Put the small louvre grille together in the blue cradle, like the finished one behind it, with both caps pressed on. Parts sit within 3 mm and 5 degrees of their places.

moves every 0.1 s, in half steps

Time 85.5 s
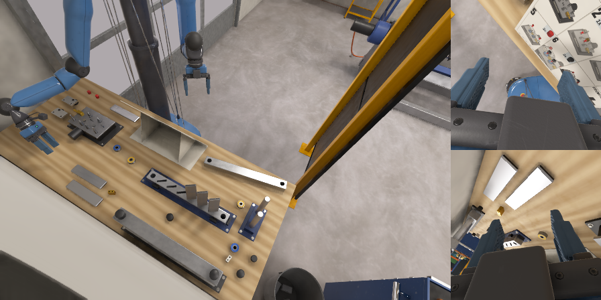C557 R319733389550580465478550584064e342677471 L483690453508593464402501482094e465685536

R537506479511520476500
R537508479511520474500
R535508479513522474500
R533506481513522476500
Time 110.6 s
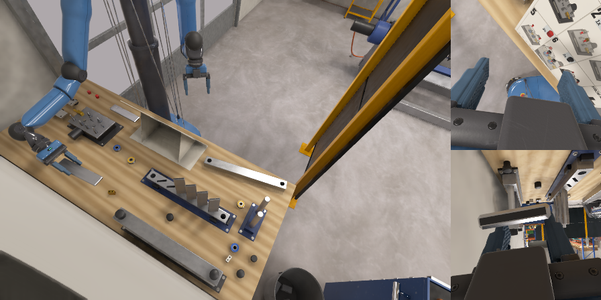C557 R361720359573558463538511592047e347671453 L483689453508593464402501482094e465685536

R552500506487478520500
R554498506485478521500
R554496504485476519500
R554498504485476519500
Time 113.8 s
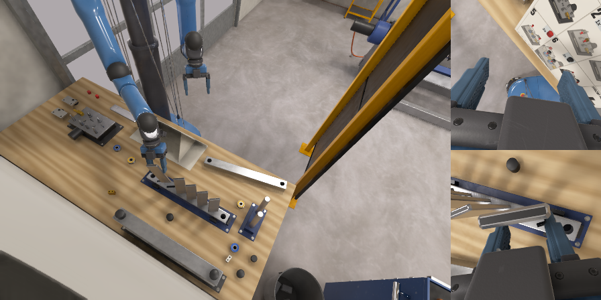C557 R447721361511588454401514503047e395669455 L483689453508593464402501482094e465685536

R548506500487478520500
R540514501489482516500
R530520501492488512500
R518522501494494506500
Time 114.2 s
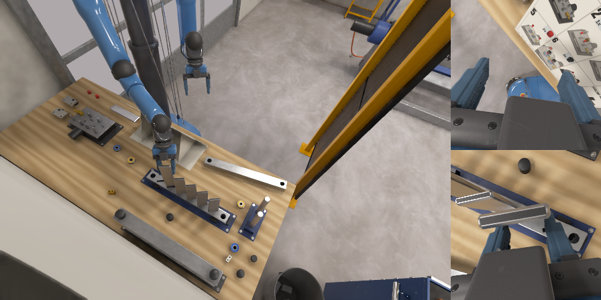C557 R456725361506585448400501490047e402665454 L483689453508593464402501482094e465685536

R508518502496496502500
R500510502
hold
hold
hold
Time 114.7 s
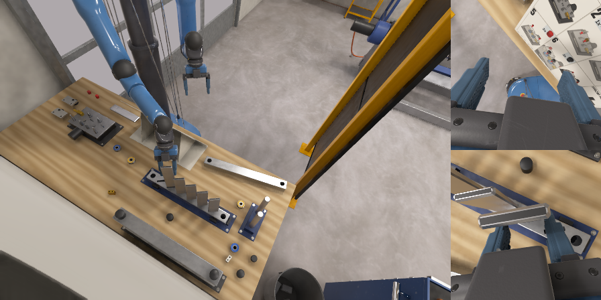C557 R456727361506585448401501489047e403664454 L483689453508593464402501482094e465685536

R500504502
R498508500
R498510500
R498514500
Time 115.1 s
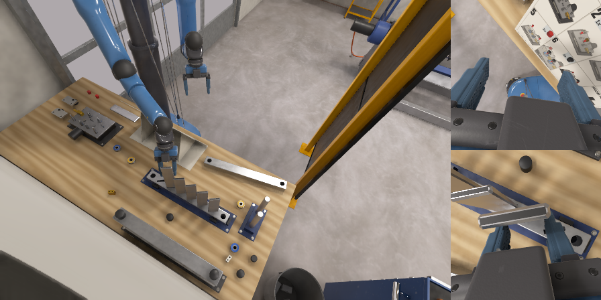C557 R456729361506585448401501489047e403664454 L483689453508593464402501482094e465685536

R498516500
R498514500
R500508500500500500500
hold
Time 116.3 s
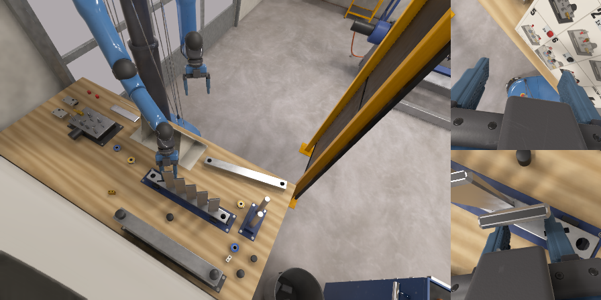C557 R456738361506585448401501489047e405661451 L483689453508593464402501482094e465685536

R500512500
R500508500 L500500502
R500510502
hold
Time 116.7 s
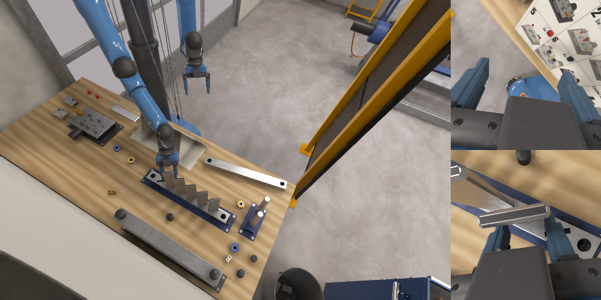C557 R456739361506585447401500489047e406658449 L483689454508593463402501482094e465684537

hold
hold
R500506500502500500514
R500502502502500500515
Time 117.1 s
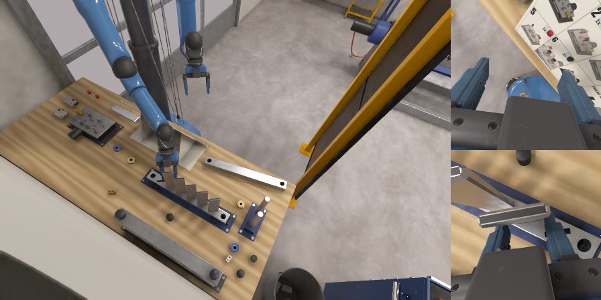C557 R456739361506585447401500489047e406658449 L483689453508593463402501482094e465684537

R500500502
hold
hold
hold
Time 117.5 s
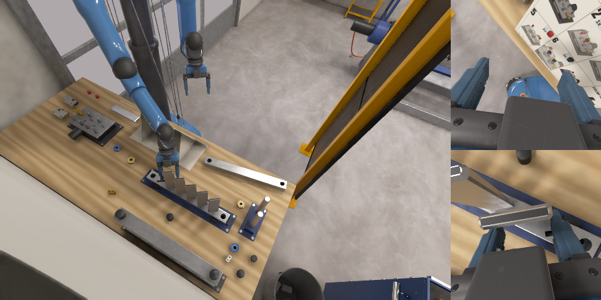C557 R456739361506585448401500489062e406659450 L483689453508593464402501482094e465684536

hold
R498500500
hold
R498500500
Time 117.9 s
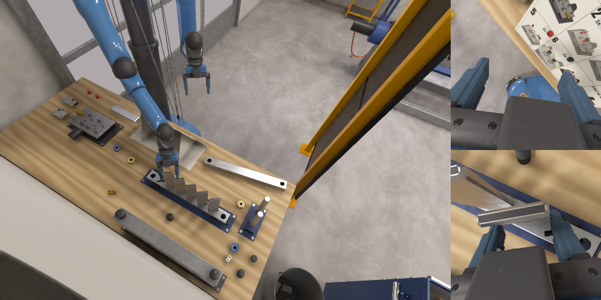C557 R456739361506585448401501489062e406659450 L483689453508593463402501482094e465684536

R498500500
hold
hold
hold
hold
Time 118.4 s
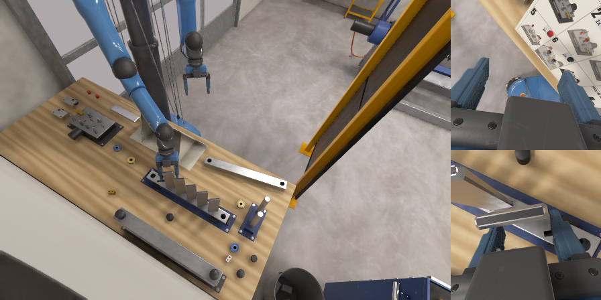C557 R455740361506585448401501489062e406659450 L483689453508593464402501482094e465684536

R498492510504500502500
R493484522508500502500
R479480533514502500500
R463476537516504499500
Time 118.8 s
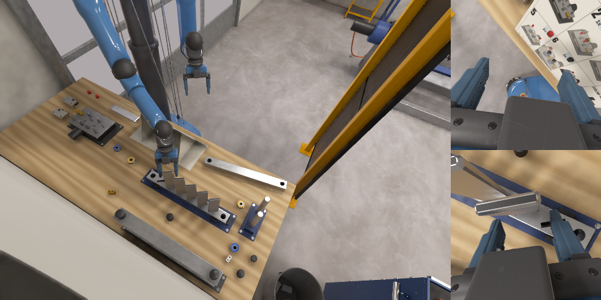C557 R454737365506588453401501490062e402664454 L483689453508593464402501482094e465684536

R439482530514506500500
R421494521514508498500
R408502511512508498500
R404502507510508498500
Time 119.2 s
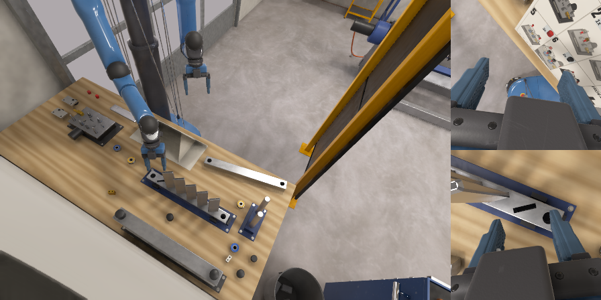C557 R437734370505592462400503495062e391672460 L483689453508593463402501482094e465684536

R404502509510510498500
R406502511510510498500
R406502509510510498500
R406500507510510498500
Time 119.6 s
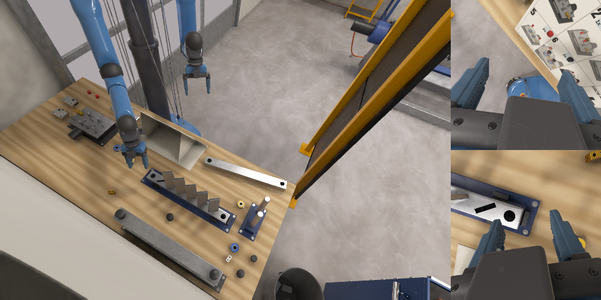C557 R416735373505595469400506503062e381677465 L483689453508593463402501482094e465684536

R406500507510510498500
R408502511510510498500
R415502519510514496500
R423502529512520496500
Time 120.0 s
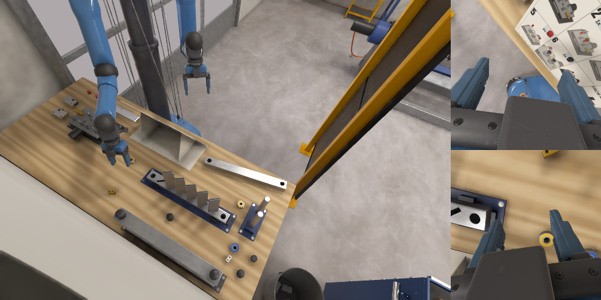C557 R396735376506597476401509512062e374679469 L483689453508593464402501482094e465684536

R435500540516524493500
R446500550516528491500
R450500552516530491500
R450500554518530491500
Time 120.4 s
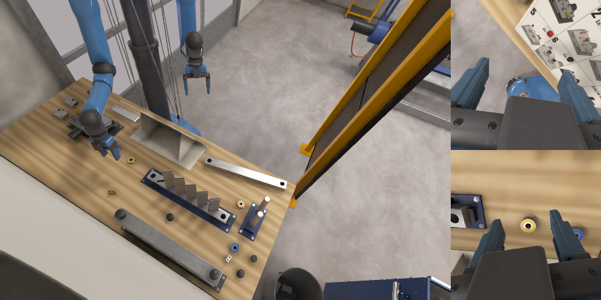C557 R383735386508599485406512533062e369681475 L483689453508593464402501482094e465684536

R450502554518530491500
R450502552516530493500
R450502552516530491500
R450502554518530491500
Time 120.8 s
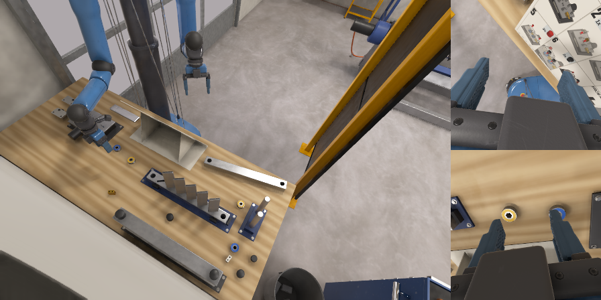C557 R372736398513599495418513555062e366683481 L483689453508593464402501482094e465684536

R452502554518530491500
R452500552518530491500
R452500552518530491500
R452500552516530491500
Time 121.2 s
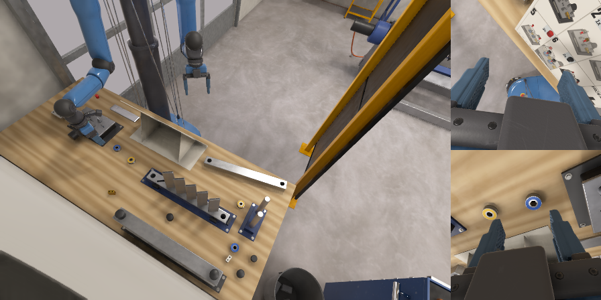C557 R361736410520598505434510574062e364684486 L483689453508593463402501482094e465684536

R452500552516528491500
R452500550518528493500
R455500546516528493500
R461500541514524494500
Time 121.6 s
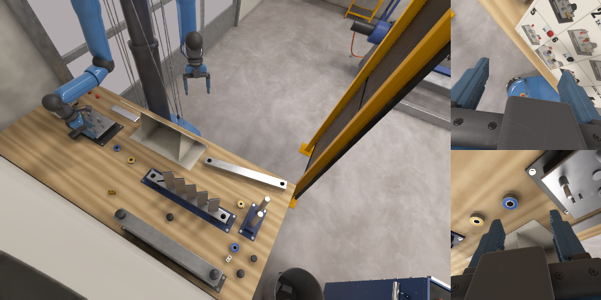C557 R351736421528595511453504588062e363684490 L483689453508593463402501482094e465684536

R471500531510518496500
R483500521508512498500
R492500510
hold
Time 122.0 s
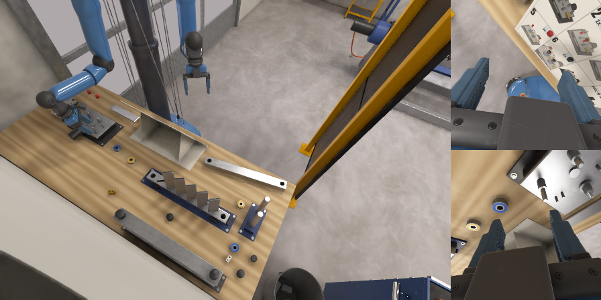C557 R346736427532594513462500592062e362684491 L483689453508593463402501482094e465684536

R500500500500500500500
hold
B500500499
B500506492
B500515478
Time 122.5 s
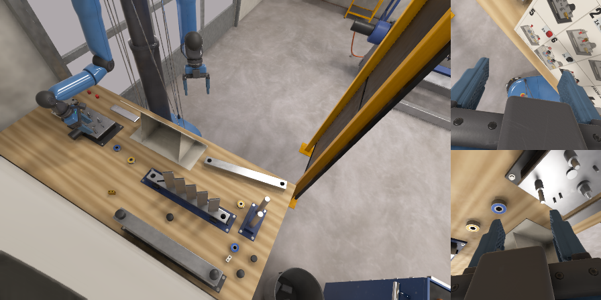C557 R345736428533594513464500593062e363684492 L482689452507593464401502484094e466684536

B501526463
B503535451
B504543441
R506496502 B504547434
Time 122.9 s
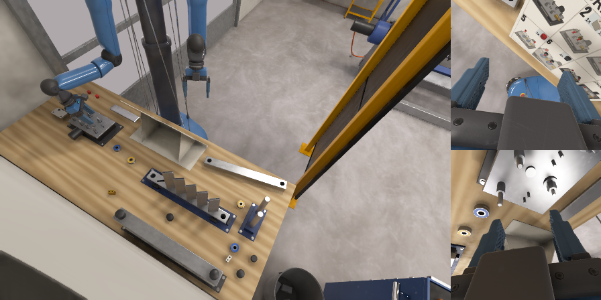C557 R343736446534594507479500598062e370684504 L482689447501593463400502500094e478684533

B504548432
B504546433
B504543437
B503537445
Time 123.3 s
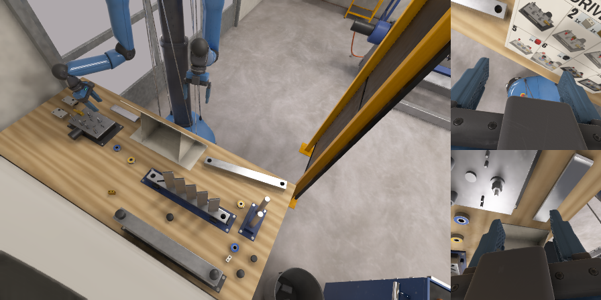C557 R345736467535594500499500600062e382684519 L481689441494593463402501520094e494684525

B502529458
B501520472
B500509486
hold
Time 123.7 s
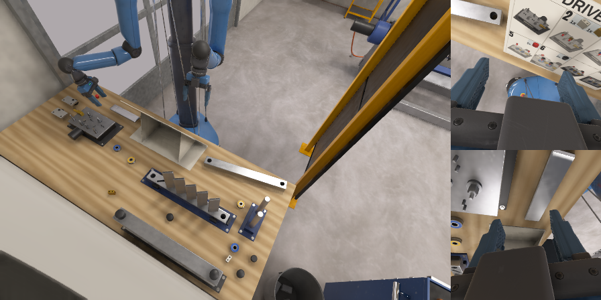C557 R347736474534594498506500600062e389684525 L481689438491593464404501527094e501684521

hold
hold
hold
hold
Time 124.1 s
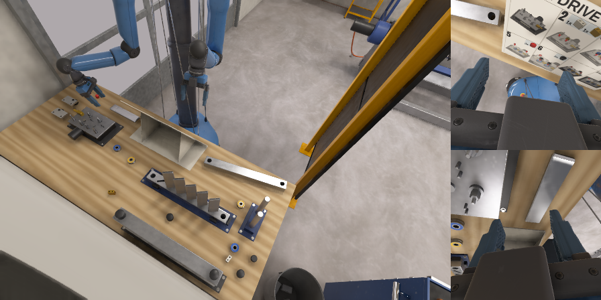C557 R345736474535594498506500600062e388684525 L479689438491593464404502527094e500684521

hold
hold
hold
hold
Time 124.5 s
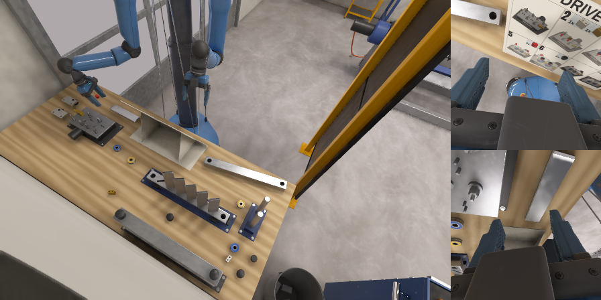C557 R346736474535594498506500600062e388684525 L480689438491593464404501527094e500684521

R502506510498504498496
R511510522494508496500
R517516537490512492500
R524522549488514488506
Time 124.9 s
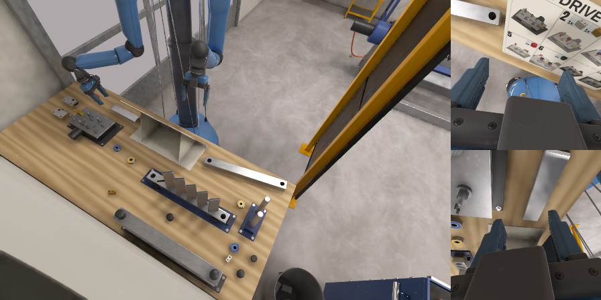C557 R348739480538592490513506599058e392685529 L480689438491593464404501527094e500684521

R526526557486518488500
R528528559486520486500
R528528545487518482500
R525526527489516478500
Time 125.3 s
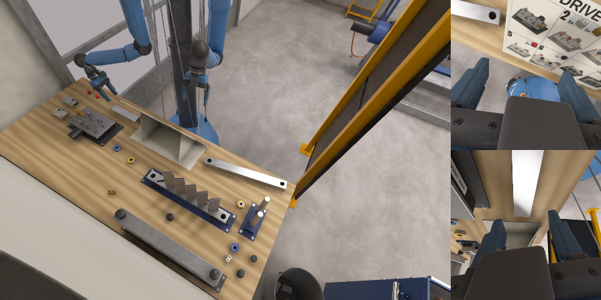C557 R355745491547584474528514595058e402684533 L480689438491593464404501527094e500684521

R520522507493514472500
R518520493497512470500
R518518487499510468500
R518516487499508468500
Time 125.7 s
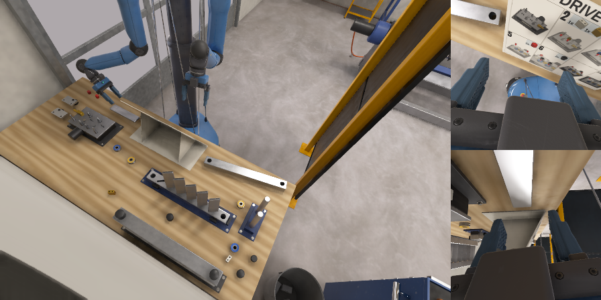C557 R359750489563570466540509591058e397685531 L480689438491593464404501527094e500684521

R516516487497510468500
R516518485497510470500
R514524490499508476500
R510528492499506482500
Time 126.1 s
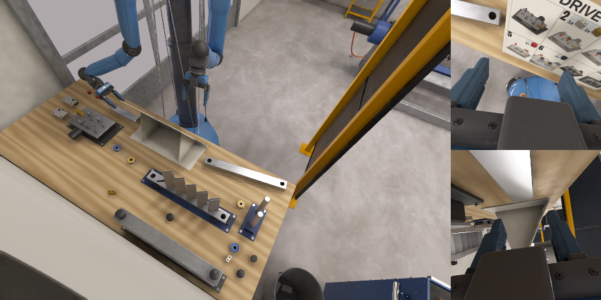C557 R362755487573555461547501588058e389684529 L480689438491593464404501527094e500684521

R506526496500504490500
R504520498500502496500
R502512500
hold
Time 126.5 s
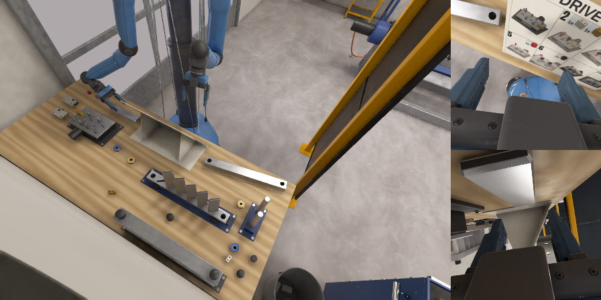C557 R363758486575553459548500588058e384684528 L480689438491593464404501527094e500684521

hold
hold
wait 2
R502500498
hold
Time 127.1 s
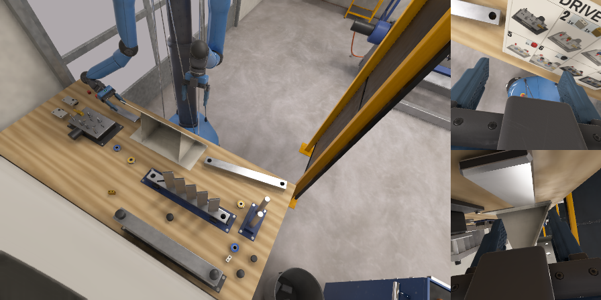C557 R363759486575553459548500588058e385684528 L480689438491593464404501527094e500684521

hold
hold
R496512496
R492528492
R494532494
